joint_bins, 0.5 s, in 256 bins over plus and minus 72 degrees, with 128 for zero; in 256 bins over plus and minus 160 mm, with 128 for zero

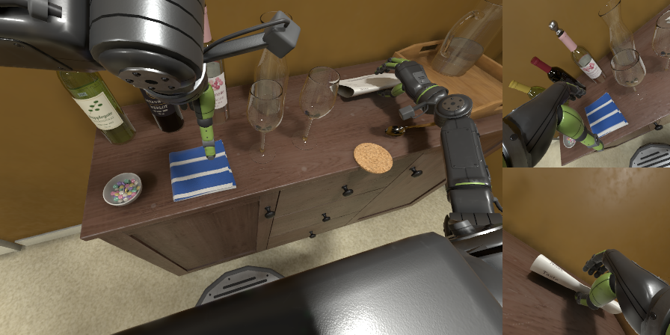R joints 6 47 23 77 95 -32 -53, 552 -575 57, 73 1 -68, 68 1 73, 45, tips 15 17 124, 21 77 126, 4 77 125, -12 77 122, -28 79 110. L joints 119 16 -88 121 83 -94 105, 361 -17 210, 0 0 -100, -100 0 0, 96, tips 15 12 123, 21 -106 124, 4 -106 125, -13 -107 122, -28 -104 102. Torso joints 316. Camera 90 -22 473, 53 -15 -83, -28 -96 0

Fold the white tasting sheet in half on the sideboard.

102 153 134 146 111 120 175 116 128 129 128 128 127 128 128 127 128 128 127 128 128 127 128 128 128 128 128 128 128 128 255 128 128 128 128 128 128 128 128 128 128 128 128 128 128 128 128
